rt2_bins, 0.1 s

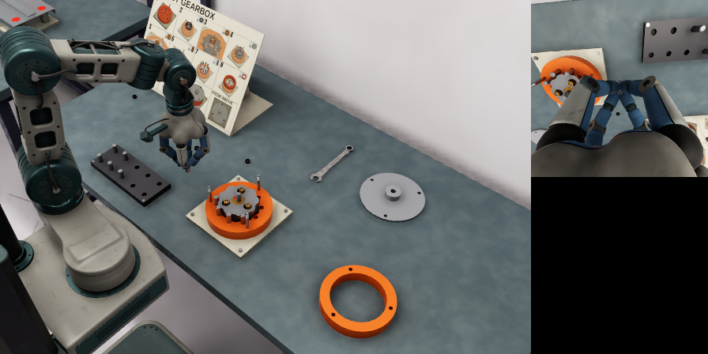R 366 63 997, 0 1 -100, 75 66 1, 7, tips 0 -13 157, 13 0 157, 0 13 157, -13 0 158. Base. Camera -242 -740 1966, 52 46 -72, 67 -74 0

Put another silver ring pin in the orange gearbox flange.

0 132 107 131 128 128 130 255 128 128 128 128 128 128 128 128 128 128 128 128 128 128 128
